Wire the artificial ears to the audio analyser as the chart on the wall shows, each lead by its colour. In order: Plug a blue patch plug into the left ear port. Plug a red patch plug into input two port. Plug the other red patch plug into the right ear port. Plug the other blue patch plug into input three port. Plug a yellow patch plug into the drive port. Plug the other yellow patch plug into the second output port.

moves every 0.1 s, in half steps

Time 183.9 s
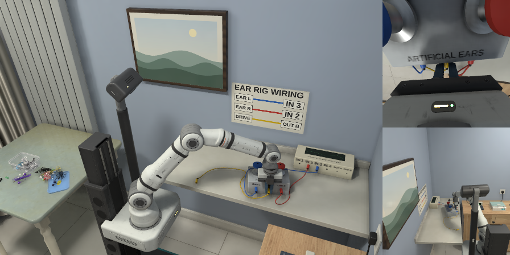C532 R579782540500600500599500484011e491693536

hold
R499500512
R498500514
hold
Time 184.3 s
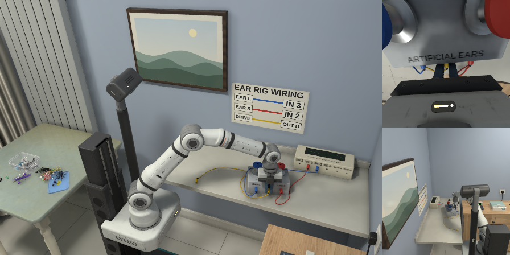C532 R579782540500600499599500484011e491693536

R498500514
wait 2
R497500510
hold
R497500510
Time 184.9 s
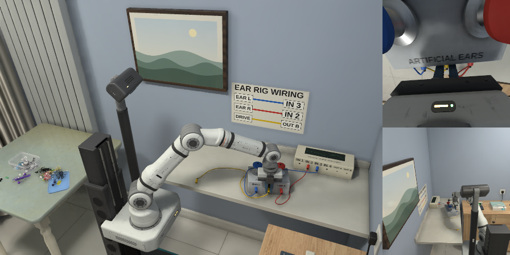C532 R579782541500600499599500484011e491693536

hold
hold
R498500508
R498500506
R499500504
R498500501
R498500499
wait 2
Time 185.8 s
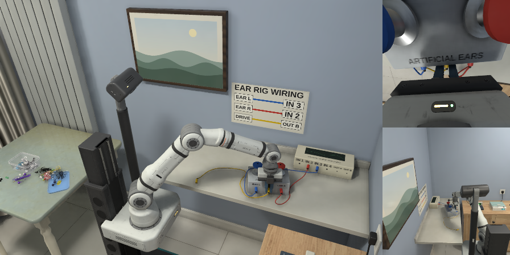C532 R579782541500600500599500484011e491693536

hold
hold
hold
hold
hold
hold
hold
R497500497
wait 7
R498498499498498501515
hold
hold
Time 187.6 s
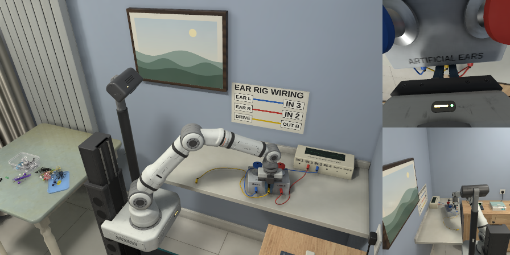C532 R579782541500600500599500485011e491693536

R500498500500500500500
hold
R500500500
hold
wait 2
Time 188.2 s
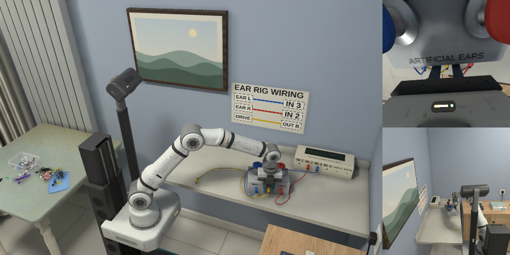C532 R579782541500600500599500485026e491693536

R500492500
R502482499
R502472499
R501464498
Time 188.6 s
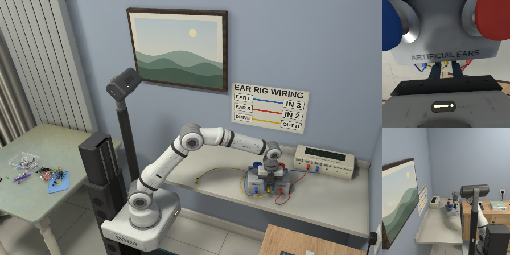C532 R579778541500600500599500485026e490693536

R497454495
R494448490500504500504
R489452487500516500500
R483460487500530500500
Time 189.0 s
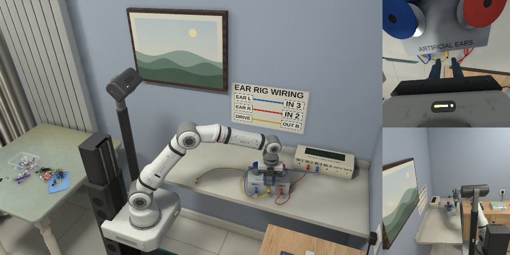C532 R578768539500600500597500477030e487690535

R473468487500536500500
R464472486502538501497
R458476485502538501500
R455478484500538500500
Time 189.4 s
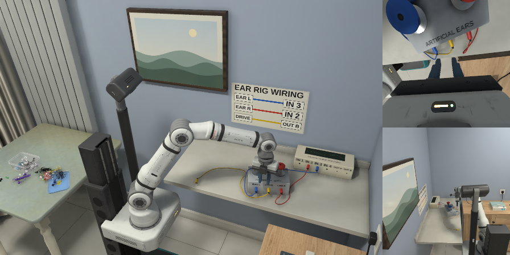C532 R571762536500600501588500452027e480685534

R450480487499538502500
R447482488499538502500
R447486490500538500500
R448490495500536500500
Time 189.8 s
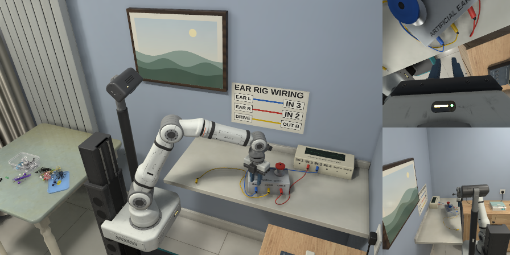C532 R560759533500600500571500430027e470679533

R452492502500536500500
R457496507499538502500
R462496513499538502500
R465496516500538500500
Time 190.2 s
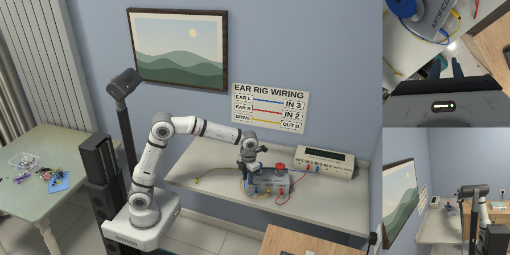C532 R552758534500600500553500415027e462675533

R468498520500538500500
R467500522500538500504
R465502524502538501500
R462502525502538501500
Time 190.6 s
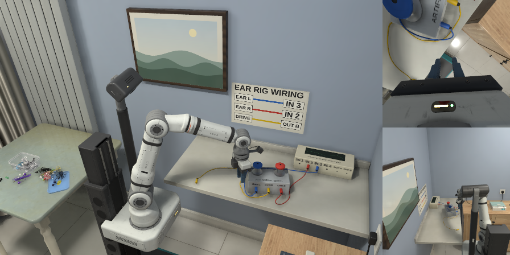C532 R546758539500600501527500404029e456673535

R462500527500536500500
R464500528499536502497
R462500527500538500500
R462502527502538501500
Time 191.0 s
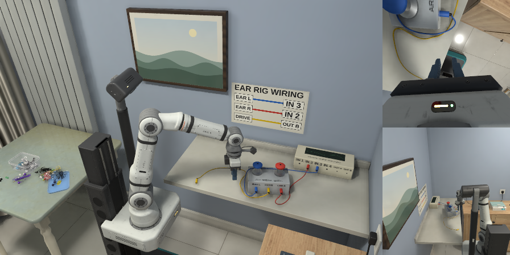C532 R537759545500600500497500400028e449671536

R460502527502538501500
R462504527500538500500
R460502527500538500500
R457502528500536500500
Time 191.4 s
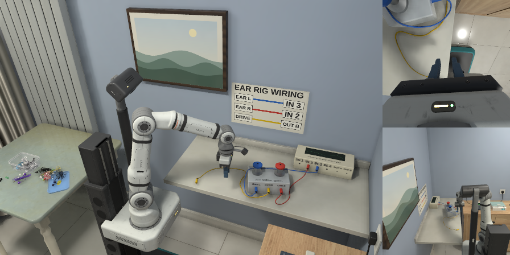C532 R530759549501600501473501404028e442670536

R458502526501536502500
R460502527501538502500
R462504525500538500500
R462504525500538500500
